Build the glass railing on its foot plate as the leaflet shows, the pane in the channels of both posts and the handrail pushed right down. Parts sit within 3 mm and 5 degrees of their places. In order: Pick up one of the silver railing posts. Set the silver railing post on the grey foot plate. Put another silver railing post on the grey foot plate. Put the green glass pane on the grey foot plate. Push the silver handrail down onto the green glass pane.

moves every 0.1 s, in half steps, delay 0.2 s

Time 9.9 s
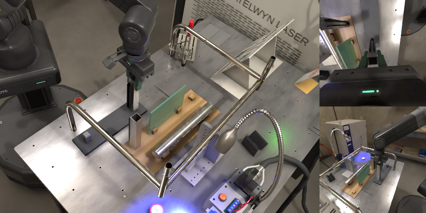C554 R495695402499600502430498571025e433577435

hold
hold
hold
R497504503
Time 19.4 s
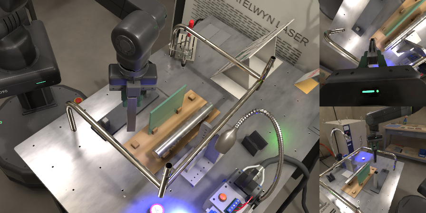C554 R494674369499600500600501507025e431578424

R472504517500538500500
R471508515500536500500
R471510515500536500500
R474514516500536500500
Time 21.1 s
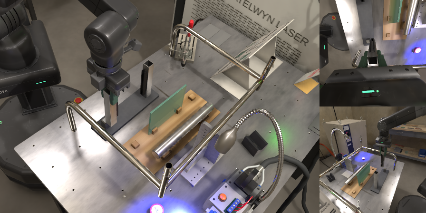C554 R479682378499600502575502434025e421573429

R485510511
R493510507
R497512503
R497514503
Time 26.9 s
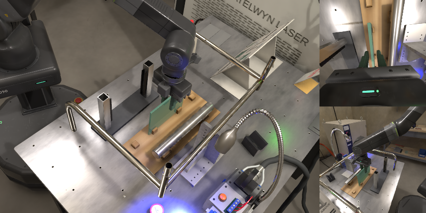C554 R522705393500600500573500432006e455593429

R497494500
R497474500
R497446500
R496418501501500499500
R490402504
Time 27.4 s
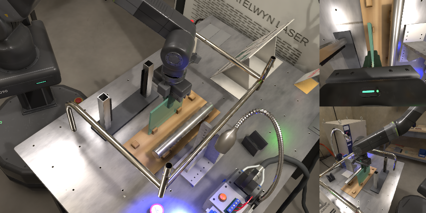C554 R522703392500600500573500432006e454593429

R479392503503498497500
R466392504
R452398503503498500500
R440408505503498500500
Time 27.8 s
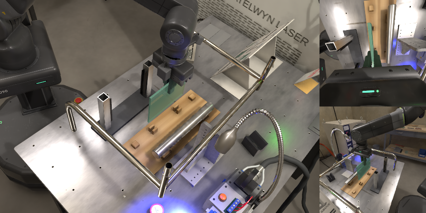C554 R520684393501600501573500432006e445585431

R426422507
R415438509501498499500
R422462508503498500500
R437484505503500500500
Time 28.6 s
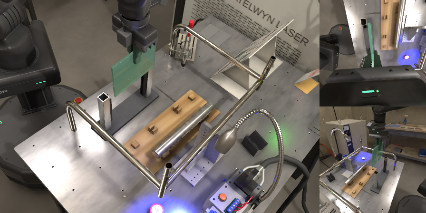C554 R495659395502600505575502434006e418571437

R485500511
R475502520500498500500
R472504523
R479506519
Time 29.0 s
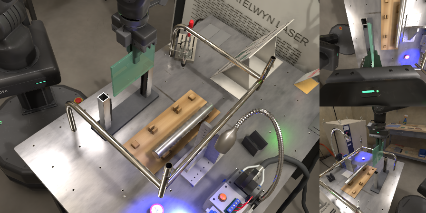C554 R493660396502600505575502434006e416570438

R487508512
R491508505
R496508501
R497506500
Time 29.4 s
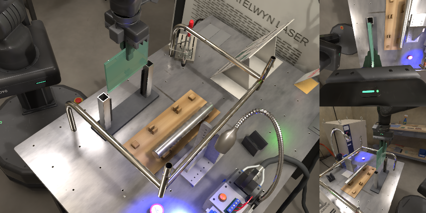C554 R490661400502600504575502434006e413570440

R495506497
R493506495
R496508498497500500500
R500510503496500501500
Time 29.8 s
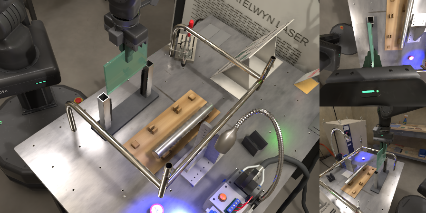C554 R489664400502600505575502434006e414570439

R503512506496500504500
R503514506496500504500
R498520504
R497526503
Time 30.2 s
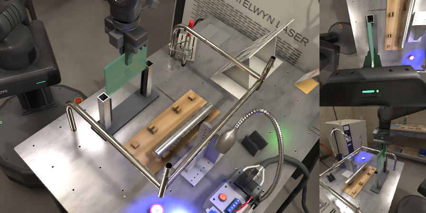C554 R490666400500600502575501434006e415570439

R497542500
R497558500
R496570501
R497574503
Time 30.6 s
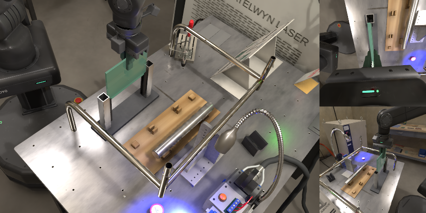C554 R490673400499600501575501434006e419571439

R497568503
R496558501
R496542501
R497528500
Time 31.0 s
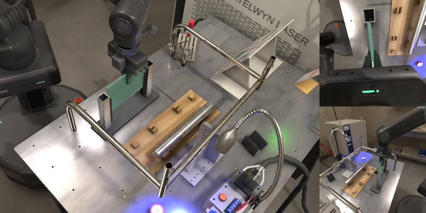C554 R490690401499600501575501434006e426574436

R497518500
R497510500
hold
hold
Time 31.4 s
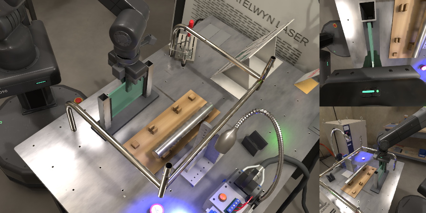C554 R490697401499600501575501434006e431576435

R497504500500500500530
R497502500
R497500500
hold
hold
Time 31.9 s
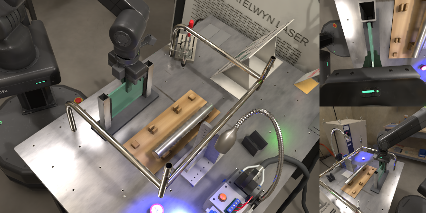C554 R490697401499600501575501434006e431576435

hold
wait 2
R499472501500500500518
R500444500
R507422496497500497500
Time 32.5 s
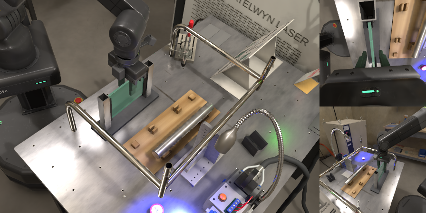C554 R489697401499600501575501434036e430576435

R520420490495500494500
R551452476492502491500
R579496462491502490500
R592524455491502490500
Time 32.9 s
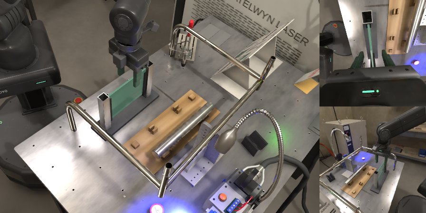C554 R492683400501600499575498434054e424573437

R594532456489502488500
R592532455488502487500
R590534457488502487500
R590532457488502487500
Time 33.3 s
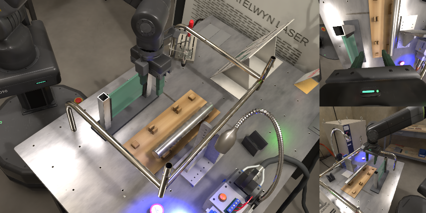C554 R513686390510599491573486433054e440581433

R590532460489502485500
R574526466492500488500
R552520475493500493500
R528508486495502494500
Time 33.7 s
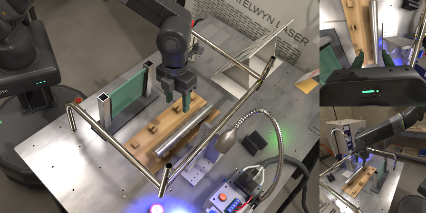C554 R531692382517597484571476434054e450589429

hold
hold
hold
R497520500
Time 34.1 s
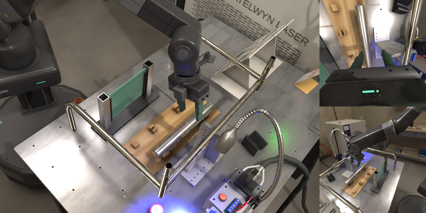C554 R538695378521596480569471434054e455593428

R497544500
R497566500500498500500
R499576501
R497578500
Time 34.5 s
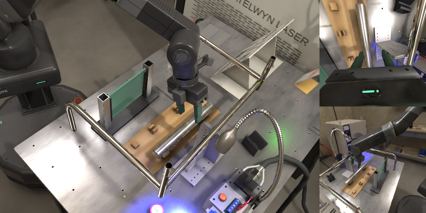C554 R538700378521596480569471434054e457595427

R496572501
R496554501
R499534501
R499516501
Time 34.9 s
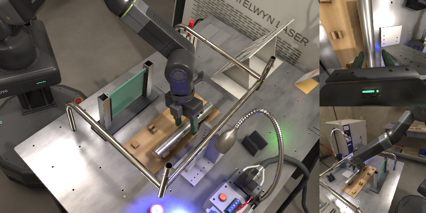C554 R538717378521596480570471435054e463602425

hold
hold
hold
hold
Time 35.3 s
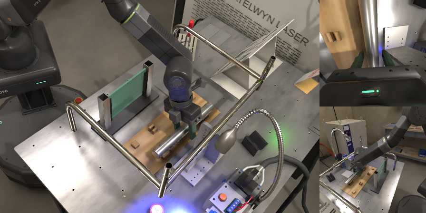C554 R538722378521596480570471435054e465605425

R499496501500500500460
R499496501500500500460
R499498501500500500460
hold
R497498500499500499460
R497498500499500499490
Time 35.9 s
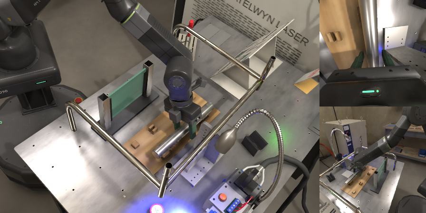C554 R538722378521596481570471435035e465605425

R497494500500500500490
R497474500500500500490
R497446500
R491416505500500500500
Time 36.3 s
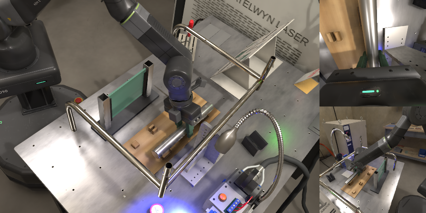C554 R538721378521596480570471435031e464604425

R483402508
R467398514500498500500
R449404518
R436414525
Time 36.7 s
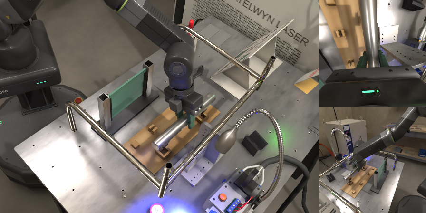C554 R535704379521596480570471435031e455593428

R428424530501498501500
R420430531
R418434531
R412446533
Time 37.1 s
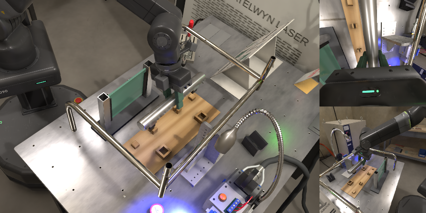C554 R524688384521596481571471436031e442583432

R409460536
R420478531501498501500
R441490524
R468496512
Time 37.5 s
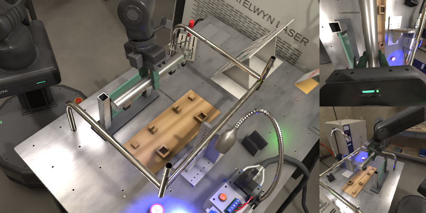C554 R503677391521596481571472436031e419571439

hold
hold
hold
R487500512
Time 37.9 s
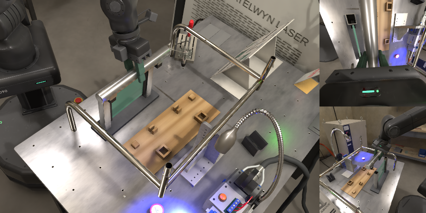C554 R497676394521596482572473436031e416570440

R473502524
R467504527
R471504521
R482508513
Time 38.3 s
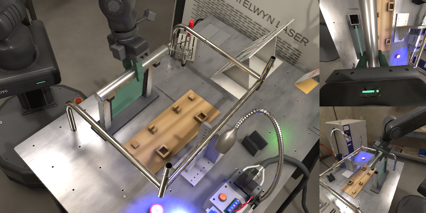C554 R494677397521596482572472436031e413569442

R491510508
R496512504
R496512501
R497514500
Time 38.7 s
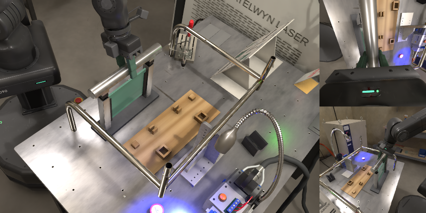C554 R491680399521596482572473436031e412569443

R497516500
R497516500
R497514500
R497512500
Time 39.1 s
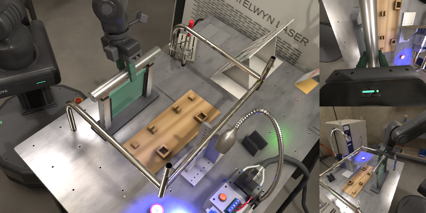C554 R491683399521596482572473436031e414569442

R497508500
R497510500
R497512500
R497514500
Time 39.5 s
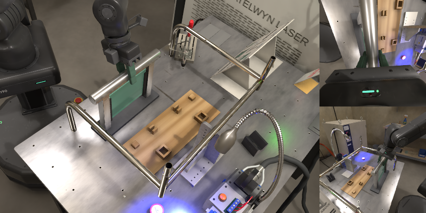C554 R491686399521596482572472437031e416570442

hold
hold
R499508499500500500523
R499502499
R497500500
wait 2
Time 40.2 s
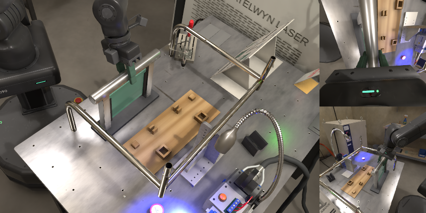C554 R491686400521596482572473437033e416570442

hold
hold
hold
R499472499
R497444500
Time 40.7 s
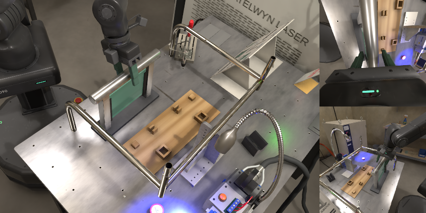C554 R491686400521596482572472437054e416570442

R491418502
R483408508
R456418520
R432440532
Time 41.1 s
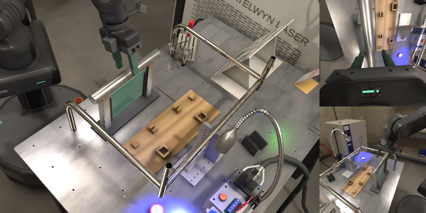C554 R489670400521596482572472437054e405567444

R429464532
R446482524
R471494513
hold
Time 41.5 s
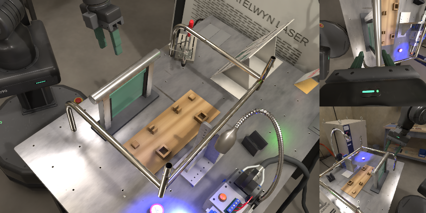C554 R476661406521596482572472437054e387565449

hold
hold
hold
hold
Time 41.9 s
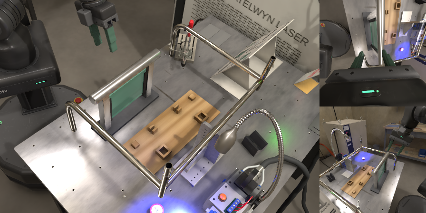C554 R475661407521596482572472437054e385565449

hold
hold
hold
hold
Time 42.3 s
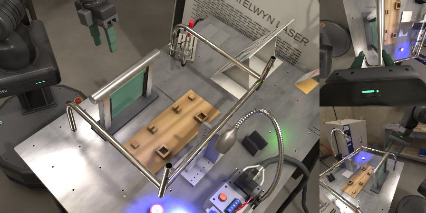C554 R475661407521596482572472437054e385565449

hold
hold
hold
hold
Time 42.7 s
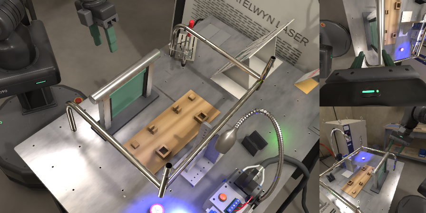C554 R475661407521596482572472437054e385565449

done
